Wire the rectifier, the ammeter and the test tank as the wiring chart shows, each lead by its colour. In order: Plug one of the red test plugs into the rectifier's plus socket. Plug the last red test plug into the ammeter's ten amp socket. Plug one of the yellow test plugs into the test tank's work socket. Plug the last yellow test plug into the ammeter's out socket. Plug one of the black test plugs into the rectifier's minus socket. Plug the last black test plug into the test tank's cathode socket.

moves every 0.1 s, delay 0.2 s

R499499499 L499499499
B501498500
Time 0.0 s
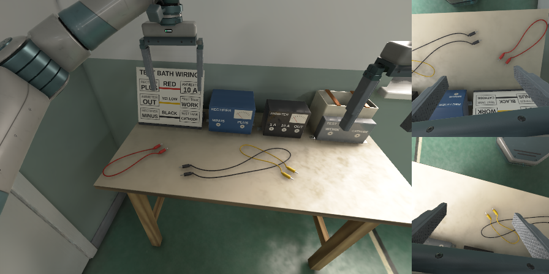C540 R595565334498600500400498504128e649536282 L476565383499600500400499503128e414533336 E501540

B502491499
B505482498
B508473496
B510464495
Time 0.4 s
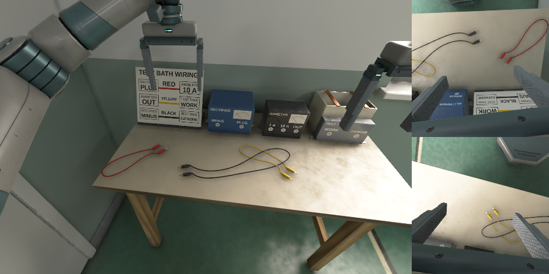C540 R595565334499600500400499504128e651536282 L477565383500600500400500503128e416533337 E501540

B512456494
B514448493
B516443492
B517437492
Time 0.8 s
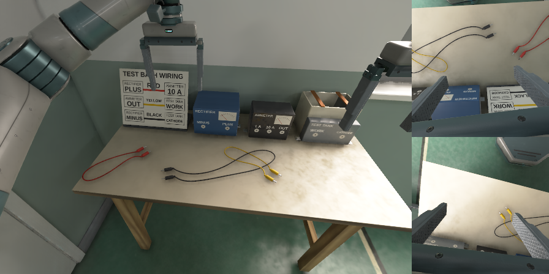C540 R595565334498600500400498504128e650536282 L477565383500600500400500503128e415533337 E501540

B519434491
B519430490
B520429490
B520428491
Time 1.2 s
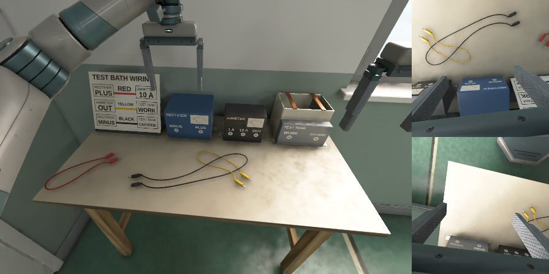C540 R595565334498600500400498504128e650536282 L477565383500600500400500503128e414533336 E501540

B520430491
B518432491
B518435491
B517439492
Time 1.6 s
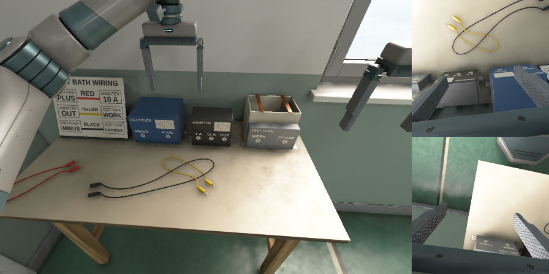C540 R595566334498600500400498504128e649536282 L476565383499600499400499503128e414533336 E501540

L498499498 B515445492
B513452493
B511460494
B509468496
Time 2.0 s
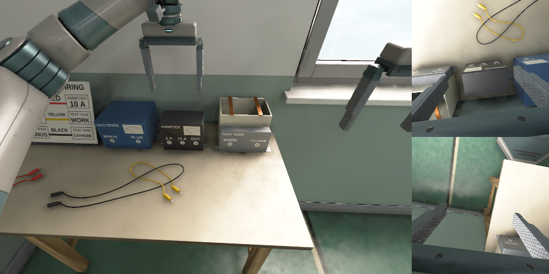C540 R594566334498600500400498504128e648536282 L476565383499600499400499503128e413533336 E501540

B507477497
B504486498
hold
hold
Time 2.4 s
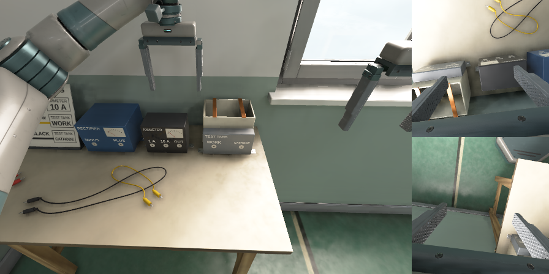C540 R594566334498600500400498504128e648535282 L476565383499600499400499503128e412533336 E501540

hold
hold
hold
hold
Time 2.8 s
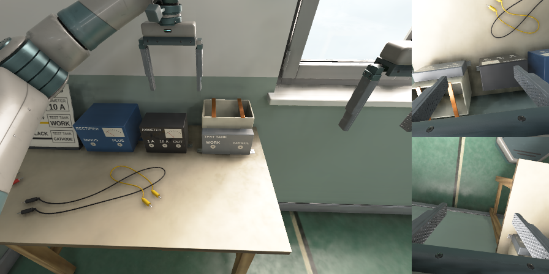C540 R595565334498600500400498504128e650536282 L476565383500600500400500503128e414533337 E501540

hold
hold
hold
R499499499 E510500
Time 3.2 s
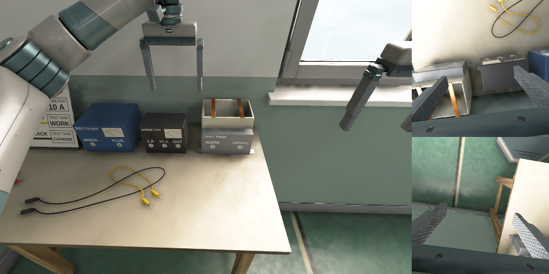C540 R595565334498600500400498504128e649536282 L476565383499600500400499503128e414533336 E501540

E530500
E549500
E551500
hold
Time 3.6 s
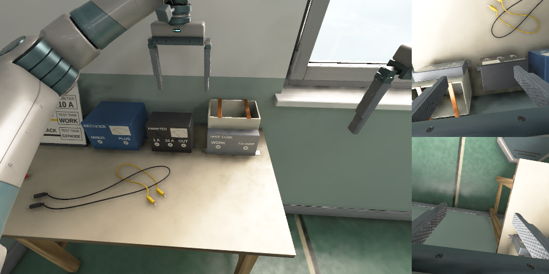C540 R604565325498600501401498512128e653536268 L490565384499600500401499512128e424533343 E506540

hold
hold
hold
hold
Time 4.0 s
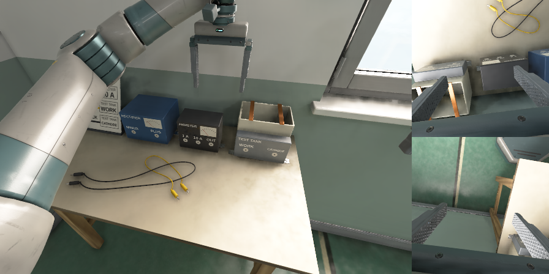C540 R615565311498600501403498524128e657536249 L509565384499600500403499524128e438533351 E513540

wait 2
L486503500500500500496e485496498
L471508501500501500490e468491496
L452515503500502500500e446484491
L438521504500504500492e435480486
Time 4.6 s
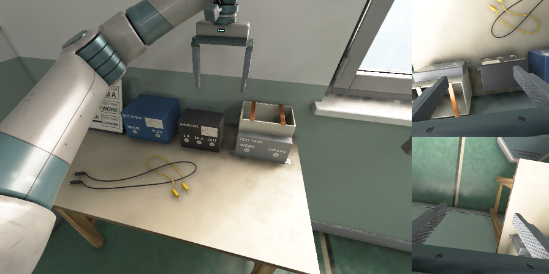C540 R615566311498600501403498525128e657536249 L508565384499600500403499524118e434532351 E514540

L429523504500506499500e430481482
L424524503499509499493e430494481
L421524504499510500500e435509482
L420525506499511500493e439519482
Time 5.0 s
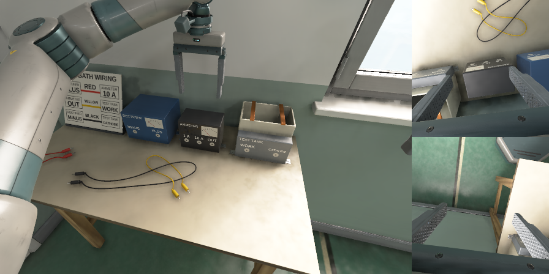C540 R615565311498600501403498525128e657536249 L488572386499600500404499529103e411526346 E514540

L421526506500511500500e442522480
L423526504500511500492
L424526503500511500500
L425526505500511501493
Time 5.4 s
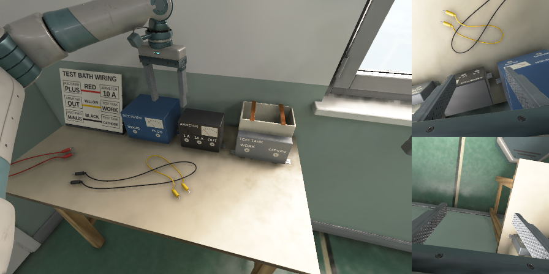C540 R615565311498600501403498525128e657536249 L462581388500600500409500541088e390532339 E514540

L424526506500511501500
L424528506500511501493e460518473
L423527505500511500500e462517472
L423526503500511500493e465516472
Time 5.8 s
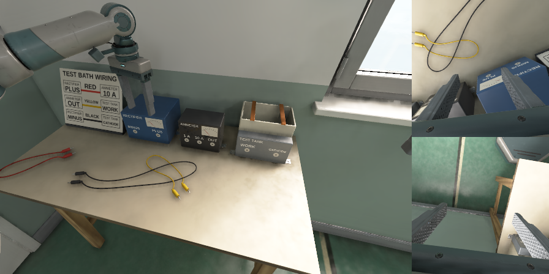C540 R615565311498600501403498525128e658536249 L437590390500600500415500553074e375540330 E514540

L423525504500511500500e469515473
L423524505501511501492e474513476
L423525505501511501500e477511477
L422524504501511501493
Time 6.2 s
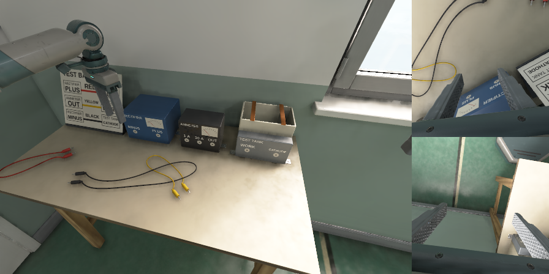C540 R615565311498600501403498525128e658536249 L411599392500600499423501563059e363545320 E514540

L421525503500511500500
L421525503500511501492
L423528502500510501500
L428530502501508501493
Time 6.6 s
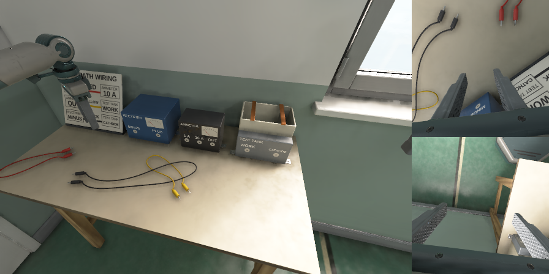C540 R615565311498600501403498525128e658536249 L385608394500600499432501573044e356549313 E514540

L436537503501506501500
L446543503501504501497
L463542502e501511503
L480536500
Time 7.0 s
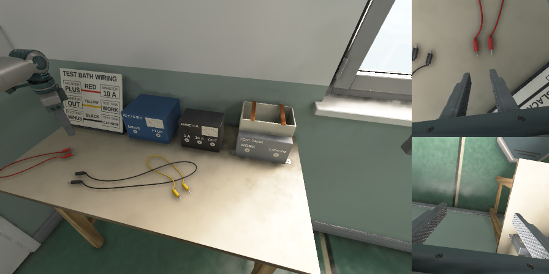C540 R615565311498600501403498525128e658536249 L361619395500600499439501579034e354553310 E514540

L493522500
hold
hold
hold
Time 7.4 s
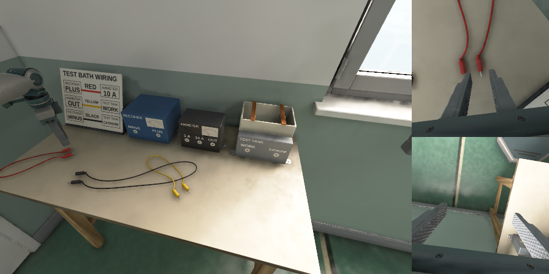C540 R615565311498600501403498525128e658536249 L354631395500600499440500580034e355556311 E514540

hold
hold
L501498498
L502497498
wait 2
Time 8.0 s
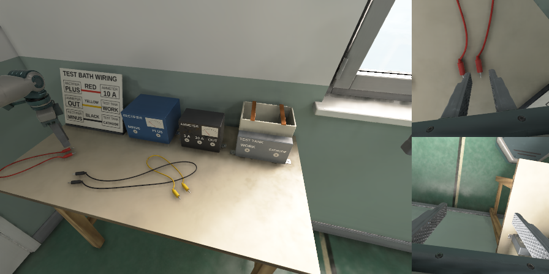C540 R615565311498600501403498525128e658536249 L354631395499600500440500580034e354556310 E514540

hold
hold
L497505496
L493511493500499500500
L491519492
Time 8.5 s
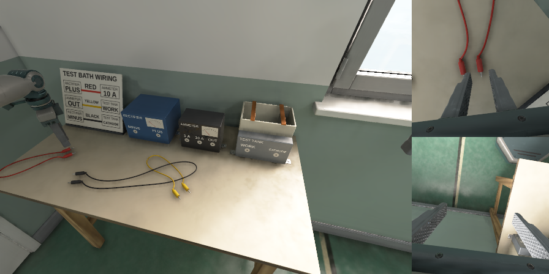C540 R615565311498600501403498525128e658536249 L354631395499600500440500580034e354556310 E514540

L491521493
L494519495
L496514496
L498507497
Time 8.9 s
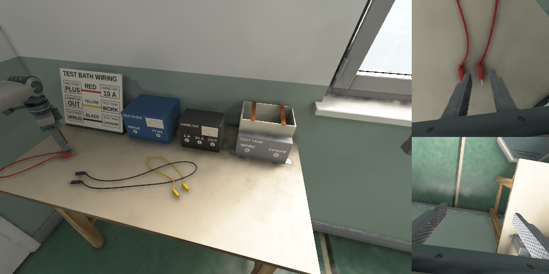C540 R615565311498600501403498525128e658536249 L351637393499600500439500579034e353558309 E514540

hold
hold
L501499499501500500492
hold
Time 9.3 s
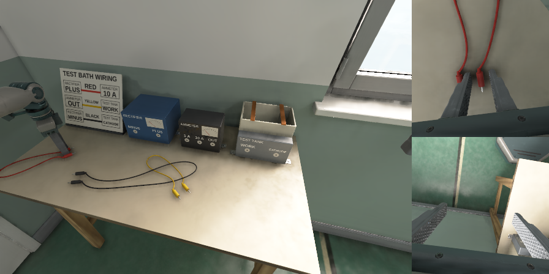C540 R615565311498600501403498525128e658536249 L350640393499600500439500579034e353559309 E514540

hold
L500499499500500500500
L500499499500500500474
hold
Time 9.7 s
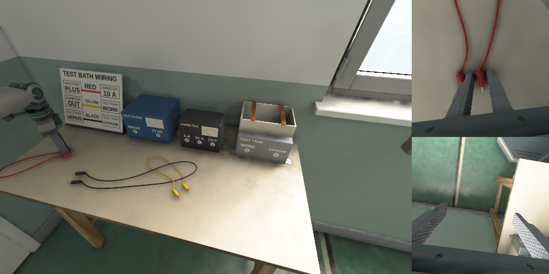C540 R615565311498600501403498525128e658536249 L351640393499600500439499579026e353559308 E514540

hold
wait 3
L501484499
L505470499500499500500
L519457498500497500500
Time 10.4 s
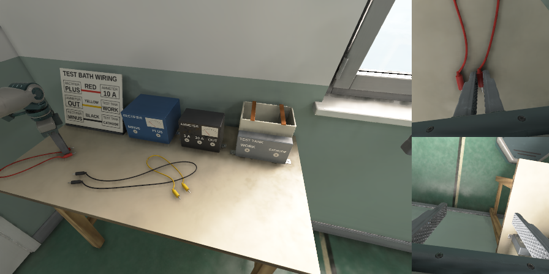C540 R615565311498600501403498525128e658536249 L351640393499600500439500579012e353559308 E514540

L537455494500493500500
L557467490499489500500e498489499
L571483488499485500500e500493502
L578496487499483499500e505497508
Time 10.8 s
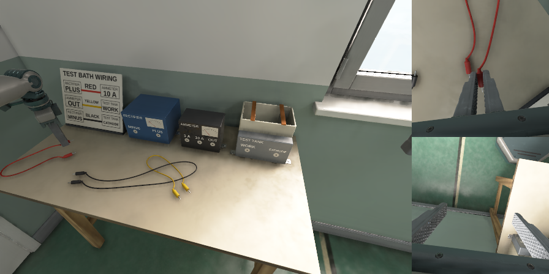C540 R615565311498600501403498525128e658536249 L360626392499600501434499575012e351555306 E514540

L581502487499482499500e508500513
L581501488499482499500e512500517
L581500489500483499500e517500522
L582499491500482499500e522499527
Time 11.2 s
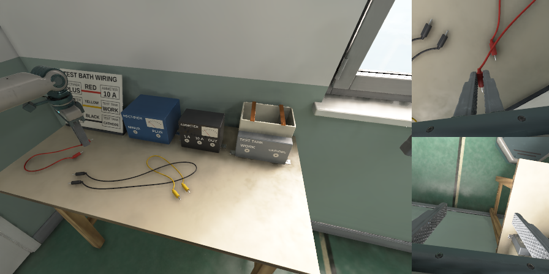C540 R615566311498600501403498525128e658536249 L389626388499600500419499558012e353555309 E514540

L583499492500482499500e526498532
L584499492499482499500
L583499491499483499500
L582501493500484499500
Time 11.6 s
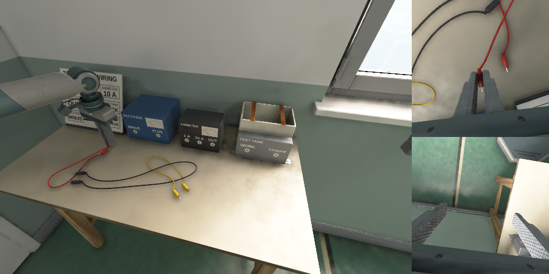C540 R615566311498600501403498525128e658536249 L413626385499600500409499542012e360553318 E514540

L577503499500486499500e542502538
L559510513500490499500e542504536
L539516526e539505531
L520515532
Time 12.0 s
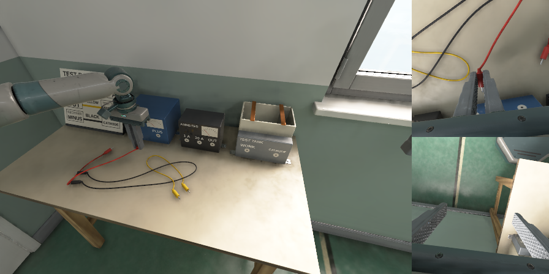C540 R615566311498600501403498525128e657536249 L440628386499600499403499526012e373554330 E514540

L509508530
L502502519
hold
hold
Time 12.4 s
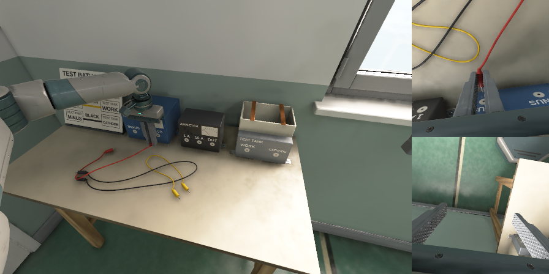C540 R615565311498600501403498525128e657536249 L444631395500600499403500525012e382555336 E514540

L500499500
hold
hold
L500499500
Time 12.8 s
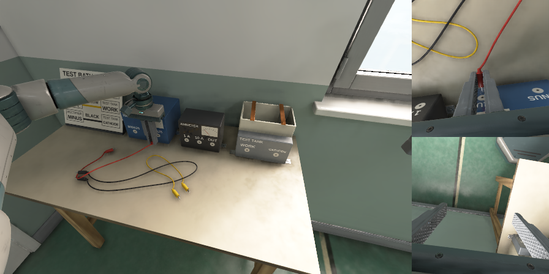C540 R615565311498600501403498525128e658536249 L444631396500600500403500525012e382555337 E514540

L501498502
L503498504
L503498506
L503499506
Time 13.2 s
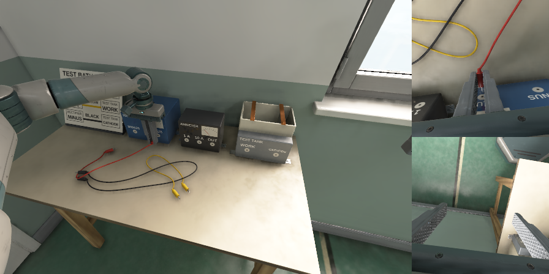C540 R615565311498600501403498525128e658536249 L444630397500600499403500525012e383555337 E514540

L502499506
L502499505
L502499505
L502499506
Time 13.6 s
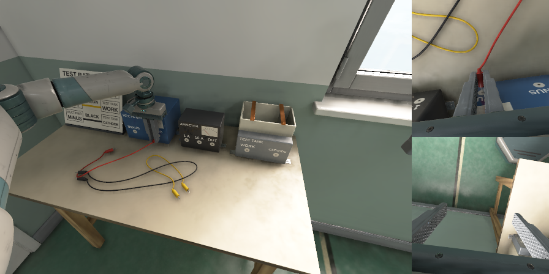C540 R615565311498600501403498525128e658536249 L445630399500600499403500525012e385555338 E514540

L502499506
L502499507
L502499507
L502498507
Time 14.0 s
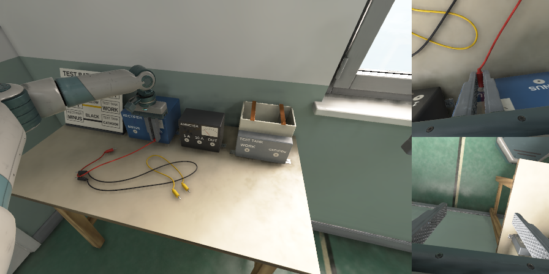C540 R615565311498600501403498525128e658536249 L446630401499600499403500525012e387556340 E514540

L503498508
L503498508
L502498508
L503498508
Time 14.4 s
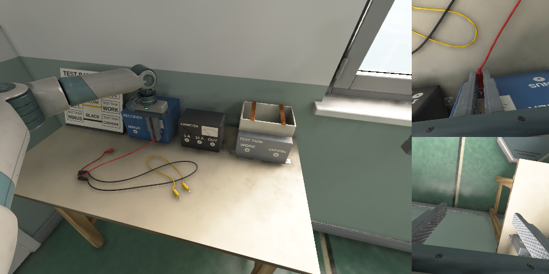C540 R615565311498600501403498525128e658536249 L446630402499600498403500525012e388556341 E514540

L503498510
L500499500501500500500
L501499500502500500500
hold
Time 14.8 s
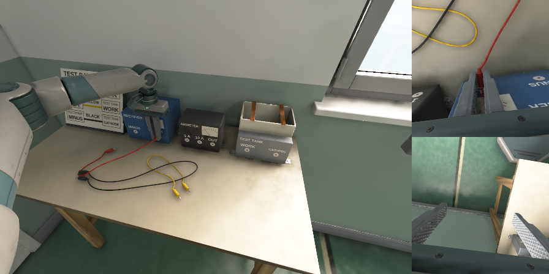C540 R615565312498600501403498525128e658536250 L446630403499600497403500525012e390556342 E514540

hold
L501499500501500499500
hold
L502498500502500499500
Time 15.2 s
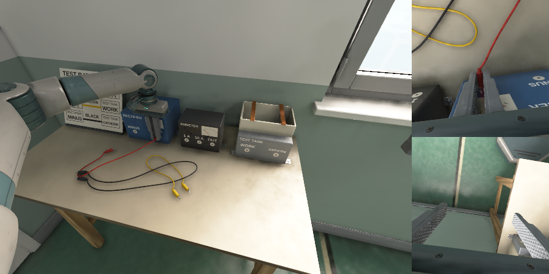C540 R615565311498600501403498525128e658536249 L446630402498600498403499525012e388556340 E514540

hold
L501497499
hold
hold
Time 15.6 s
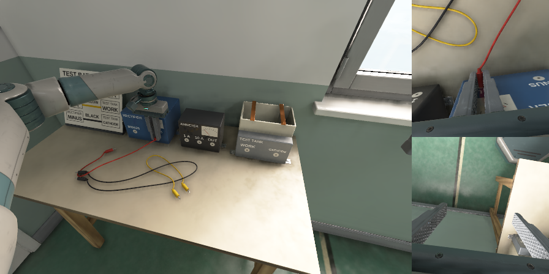C540 R615565311498600501403498525128e658536249 L446630402499600499403499525012e388556340 E514540

hold
L501497498500500499518
hold
hold
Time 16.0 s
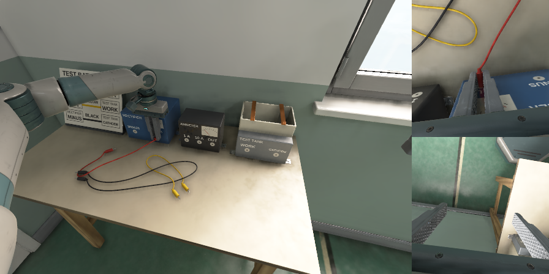C540 R615565311498600501403498525128e658536249 L446630401499600499403499525029e387556340 E514540

hold
L499496498
L499485494
L493476487501503500505
L480474477501508500500
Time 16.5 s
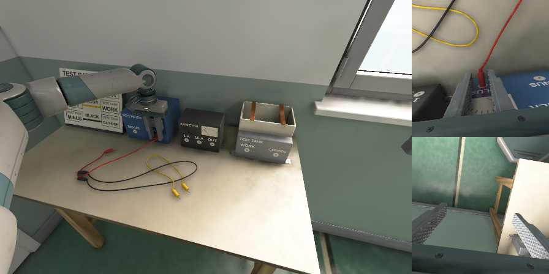C540 R615565311498600501403498525128e658536249 L446629401500600499403500525030e387555339 E514540

L462481473500516500500
L442490480500525500500
L430498491499532500500e462499470
L423503499499536500500e465500470
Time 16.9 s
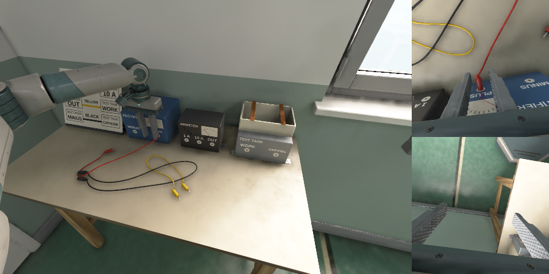C540 R615565311498600501403498525128e657536249 L436622394500600500408500539035e376553332 E514540

L424505503499537500500e472501475
L428510504500535500500e475505476
L439517504500529501500
L459523501501519501500
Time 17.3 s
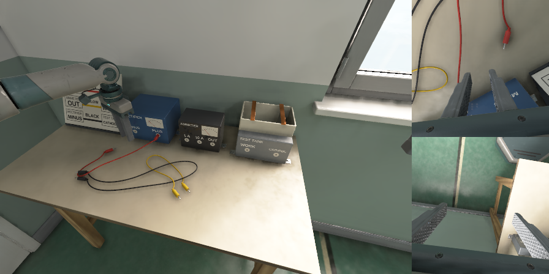C540 R615565311498600501403498525128e658536249 L414623394500600500428500570035e365553322 E514540

L478523500501510501500
L493515499
hold
hold
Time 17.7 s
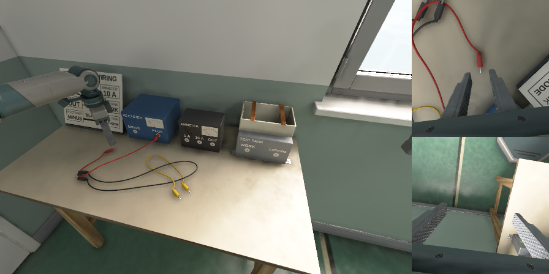C540 R615565311498600501403498525128e658536249 L401631395500600500445500584035e361556319 E514540

L500499498500500500500
hold
hold
hold
hold
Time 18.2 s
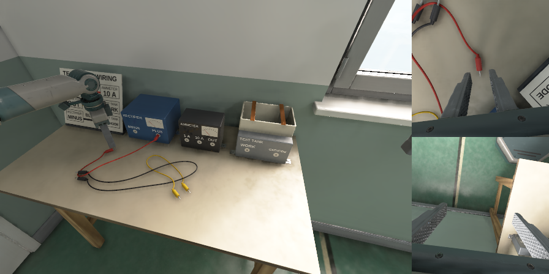C540 R615565311498600501403498525128e658536249 L401631395500600500445500584035e361556319 E514540

hold
L499499499
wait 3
L496505495500501500500
L493511492500502500500
L490518490500503500500
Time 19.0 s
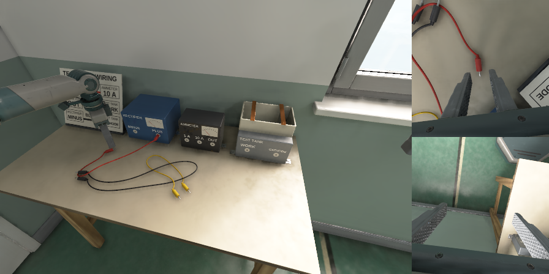C540 R615565311498600501403498525128e658536249 L400632395500600500446500584035e361556319 E514540

L490521491
L492518493
L495514495
hold
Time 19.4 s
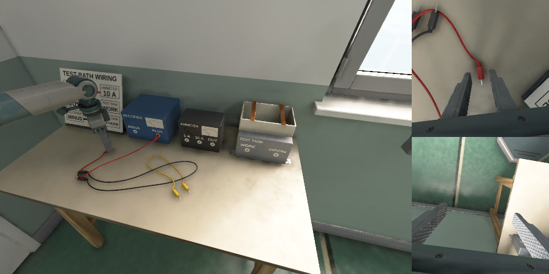C540 R615565311498600501403498525128e658536249 L397638392500600500448500585035e359559316 E514540

hold
hold
L500499499500500500491
hold
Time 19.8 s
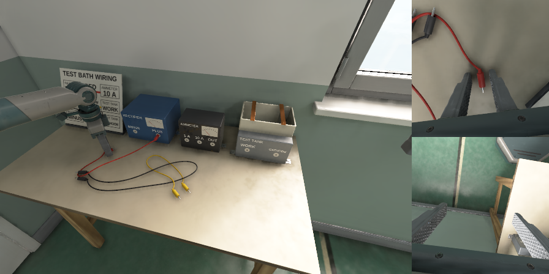C540 R615565311498600501403498525128e658536249 L396640391500600500448500585035e358559316 E514540

hold
hold
L501499499500500500474
hold
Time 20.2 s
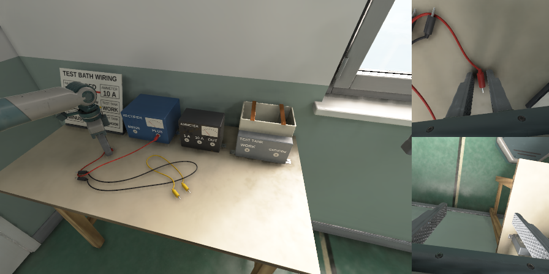C540 R615565311498600501403498525128e658536249 L396640391500600500448500585026e359559316 E514540

hold
hold
hold
hold
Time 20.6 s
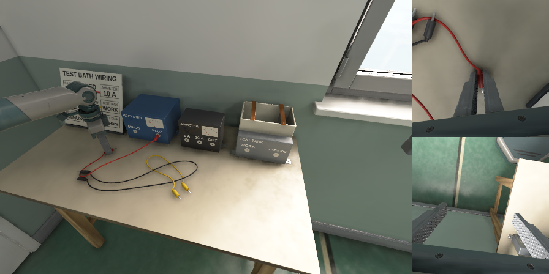C540 R615565311498600501403498525128e658536249 L396640391500600500448500585012e359559316 E514540

hold
L500484499
L502469499
L515456496501496500500e501484503
L533454491500492501500
L554466486500487501500
